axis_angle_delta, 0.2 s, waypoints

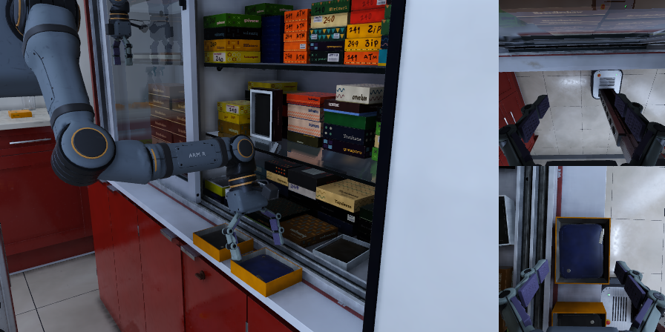R 393 -473 43, 1 -37 -93, -100 -2 0, 106. L 402 337 427, 0 0 -100, 0 -100 0, 106. Camera -97 -1110 459, 57 78 -26, 81 -59 0

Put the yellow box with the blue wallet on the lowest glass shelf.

right position: 0.1 0.1 0.4; rotation: -1.00 -0.02 0.00 8.2
left position: 0.0 0.0 0.0; rotation: -0.54 -0.84 -0.05 0.1
